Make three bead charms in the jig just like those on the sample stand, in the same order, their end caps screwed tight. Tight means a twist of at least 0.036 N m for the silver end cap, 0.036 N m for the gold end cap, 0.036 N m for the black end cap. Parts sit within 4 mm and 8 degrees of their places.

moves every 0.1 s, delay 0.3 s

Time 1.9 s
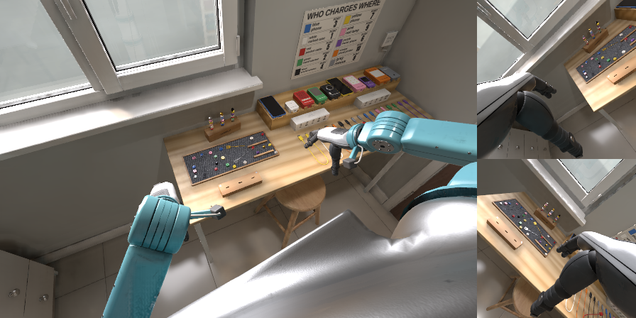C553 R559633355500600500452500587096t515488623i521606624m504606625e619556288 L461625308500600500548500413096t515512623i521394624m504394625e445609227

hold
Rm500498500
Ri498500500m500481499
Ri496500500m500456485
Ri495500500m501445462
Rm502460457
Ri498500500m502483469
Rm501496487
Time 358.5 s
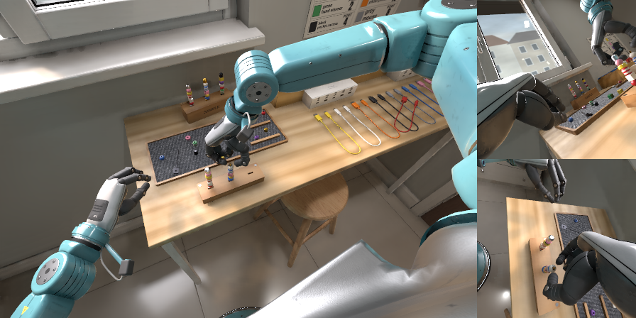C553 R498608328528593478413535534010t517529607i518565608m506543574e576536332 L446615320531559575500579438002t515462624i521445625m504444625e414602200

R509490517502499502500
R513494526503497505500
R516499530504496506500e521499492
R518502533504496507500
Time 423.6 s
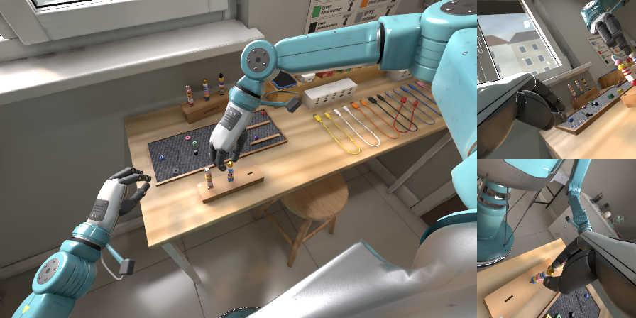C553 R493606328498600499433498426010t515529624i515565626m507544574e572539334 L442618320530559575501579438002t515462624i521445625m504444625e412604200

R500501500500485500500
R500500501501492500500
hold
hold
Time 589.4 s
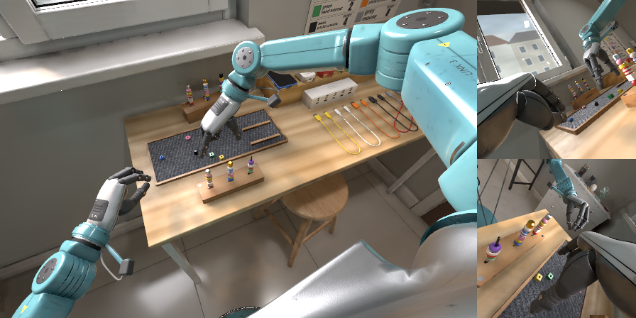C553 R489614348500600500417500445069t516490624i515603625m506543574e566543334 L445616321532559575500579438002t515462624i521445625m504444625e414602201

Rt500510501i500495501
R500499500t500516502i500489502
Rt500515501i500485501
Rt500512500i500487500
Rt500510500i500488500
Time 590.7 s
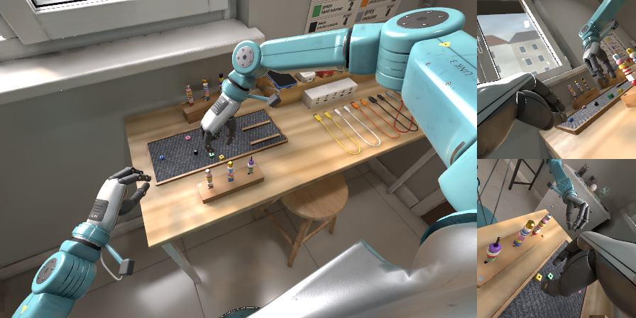C553 R489613348500600500417500445019t515522625i515569625m506543574e567542334 L445616321531559575500579438002t515462624i521445625m504444625e414602201

Rt500504498i500493498m500500498
R500501500t500501500i500499500m500500501
R499502499m500500501
R499503499m500500501
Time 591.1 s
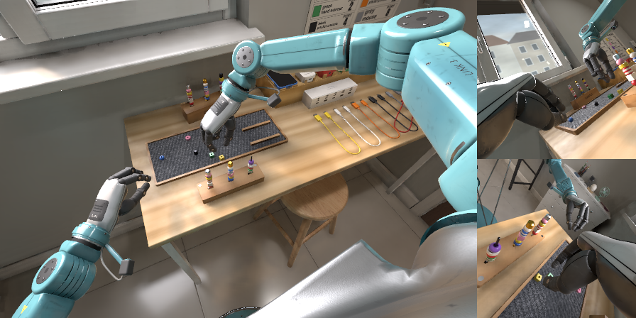C553 R489613348500600500417500445010t515529624i515564626m506543574e567542334 L445616321531559575500579438002t515462624i521445625m504444625e414602201

R500503499
R500504499
R500505500
R500507500
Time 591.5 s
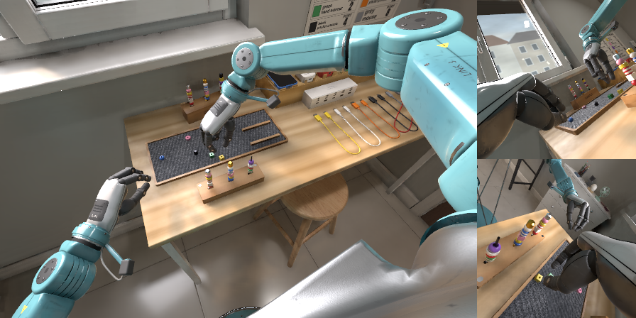C553 R489614348500600500417500445009t515530625i516563626m506543574e566543334 L445616321532559575500579438002t515462624i521445625m504444625e414602201

R500507501
R500507500e497500501
R500507500
R500508500501500500500
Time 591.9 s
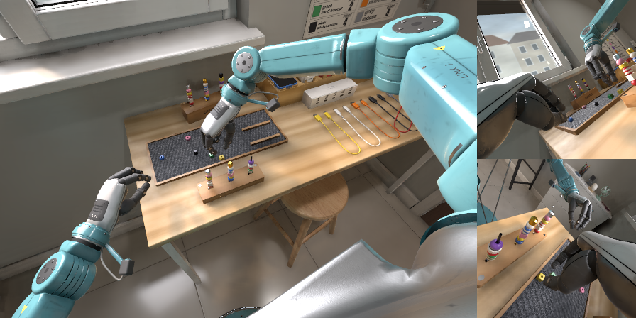C553 R489617348500600500417500445009t515530625i516563626m506543574e566544334 L445616321531559575500579438002t515462624i521445625m504444625e414602201

R500508500
R500506499
R500505499
hold
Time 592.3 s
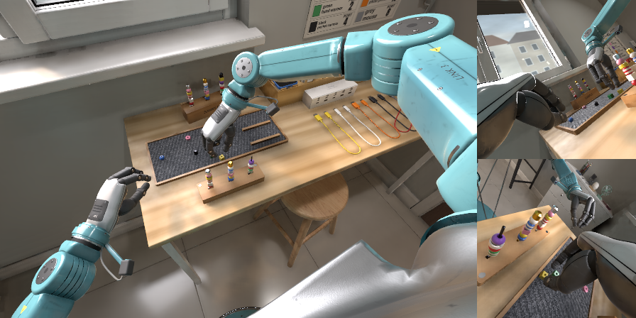C553 R489619348500600500417500445009t515530625i516563626m506543574e565544334 L446615320532559575500579438002t515462624i521445625m504444625e414602200

hold
hold
R501503501
R501506502
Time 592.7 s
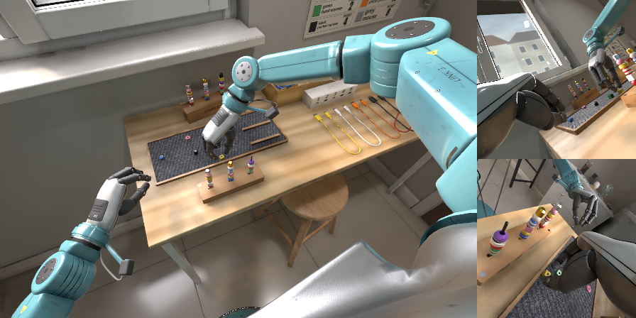C553 R489621347500600500417500445009t515530625i516563626m506543574e565546333 L445615320531559575500579438002t515462624i521445625m504444625e413602200

R501508501
R501507500
hold
hold
hold
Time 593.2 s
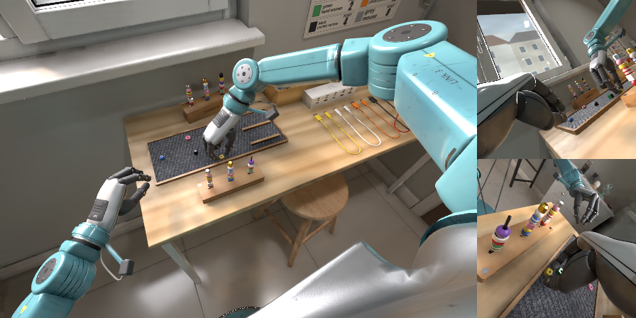C553 R489623348500600500417500445009t515530625i516563626m506543574e565547333 L445615320531559575500579438002t515462624i521445625m504444625e413602200

R500501500t500506500i500495500
hold
Rt500506500i501494500
Rt500505500i501494500
Rt500502499i501496499
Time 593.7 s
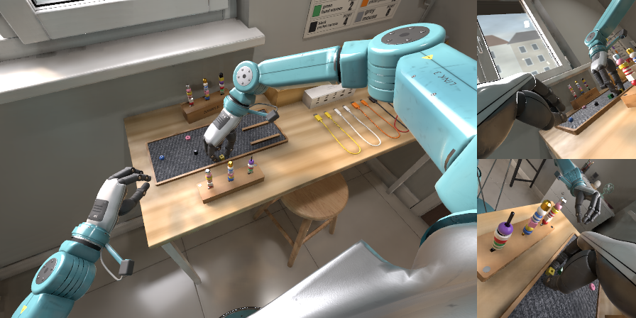C553 R489624348500600500417500445007t515531625i516563626m506543574e565548333 L446615320531559575500579438002t515462624i521445625m504444625e413602200

Rt500506498i501493497m500500498
Rt500507497i501493497m500500497
Rt501509498i501492498m500500497
Rt501508498m500500497
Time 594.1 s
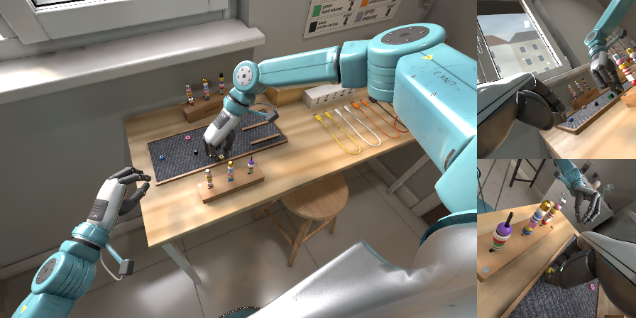C553 R489624348500600500417500445001t515535625i516559627m506543574e565548333 L446615320531559575500579438002t515462624i521445625m504444625e414602201

Rm500500497
Rm500500497
R500500500
R501495501m500500497
